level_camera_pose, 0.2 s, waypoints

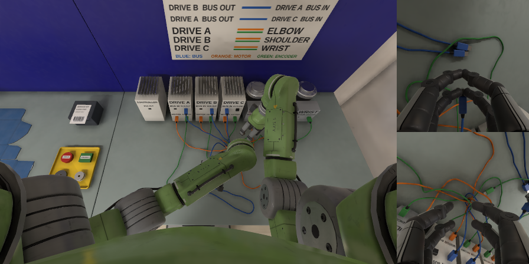R 218 644 339, -11 99 -6, -76 -12 -64, 29, tips 19 -23 147, 18 22 146, -18 22 146, -18 -22 146. L 38 712 191, -34 94 5, -93 -34 13, 0, tips 19 3 146, 18 -6 147, -18 -8 146, -18 9 146. Base. Head 0 62. Camera 1646, 0 88 47, 100 0 0
R555661335489599494424488436029t500500500i500500500m500500500r500500500 L510678298466594505407466513000t500500500i500500500m500500500r500500500 B500500500 E500500

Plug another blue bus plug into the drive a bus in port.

R554661335489599494424488436029i500499500 L503676306465593511411463526000t500469477i500545463m500543467r500457466
